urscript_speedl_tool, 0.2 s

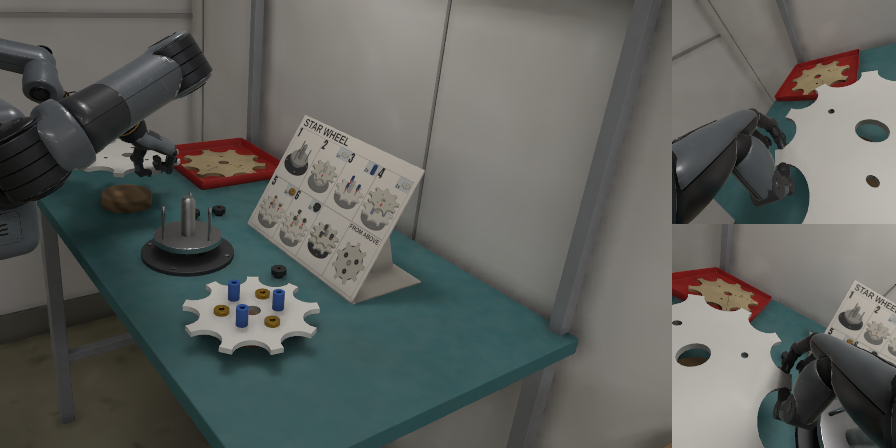R -371 558 1433, -8 98 17, 85 -2 52, 6, tips 16 29 107, 25 59 109, 6 44 65, -13 41 58. L -563 557 1561, 19 98 -1, -16 2 -99, 6, tips 16 -30 107, 25 -60 108, 6 -44 65, -13 -41 58. Base. Camera 1539, 4 41 91, 100 -9 0

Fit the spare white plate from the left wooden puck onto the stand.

speedl(in_tool([-0.164, 0.050, -0.130, 0.00, 0.00, 0.00]), a=5) # right
rq_move(255) # right
set_thumb([0.000, 0.000, 0.000]) # right
set_index([0.000, 0.000, 0.000]) # right
set_middle([0.000, 0.000, 0.000]) # right
set_ring([0.000, 0.000, 0.000]) # right
speedl(in_tool([0.175, 0.107, -0.065, 0.00, 0.00, 0.00]), a=5) # left
rq_move(255) # left
set_thumb([0.000, 0.000, 0.000]) # left
set_index([0.000, 0.000, 0.000]) # left
set_middle([0.000, -0.005, -0.007]) # left
set_ring([0.000, 0.000, 0.000]) # left
set_base([0.000, 0.000, 0.00])
